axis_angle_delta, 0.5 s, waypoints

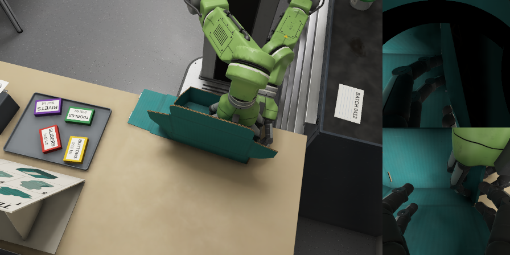R 567 83 105, 2 0 -100, 2 100 0, 100, tips 18 -58 147, 18 58 147, -18 58 147, -18 -58 147. L 572 137 39, 79 -3 -61, 3 100 0, 15, tips 18 19 145, 18 -12 144, -18 -6 145, -18 18 145. Base. Camera 965 71 841, -45 -11 -88, -27 96 2

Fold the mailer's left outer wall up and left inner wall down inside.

right position: 0.1 0.2 -1.6; rotation: -0.01 0.02 -1.00 2.0; gripper: 10.0; thumb: 0.0 0.0 0.0; index: 0.0 0.0 0.0; middle: 0.0 0.1 0.0; ring: 0.0 0.0 0.0
left position: 0.0 0.0 -0.1; rotation: -0.19 0.97 0.11 0.1; gripper: 0.0; thumb: 0.0 -0.6 -0.2; index: 0.0 0.5 -0.2; middle: 0.0 1.2 -0.5; ring: 0.0 -1.1 -0.4
base: 0.0 0.0 0.0
